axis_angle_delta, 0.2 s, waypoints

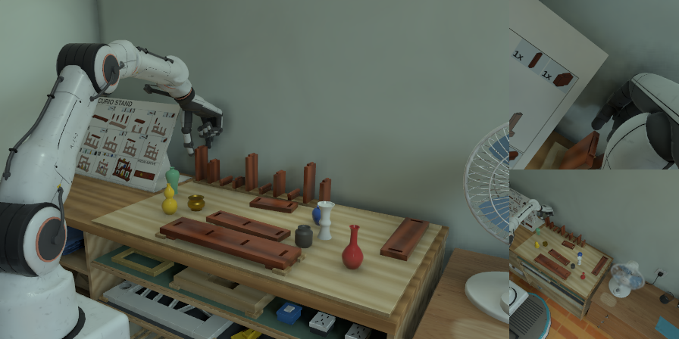R 833 238 132, 6 1 -100, 100 -1 6, 43, tips 22 22 177, 22 111 178, 9 62 106, -14 57 94, -30 56 85. Base. Camera -319 -694 475, 82 51 -28, 53 -85 0

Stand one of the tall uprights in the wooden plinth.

position: 0.0 0.0 -0.4; rotation: 0.34 -0.92 -0.19 0.1; gripper: 4.3; thumb: 0.0 0.0 0.0; index: 0.0 0.0 0.0; middle: 0.0 0.0 -0.1; ring: 0.0 0.0 -0.1; little: 0.0 0.0 0.0
base: 0.0 0.0 0.0
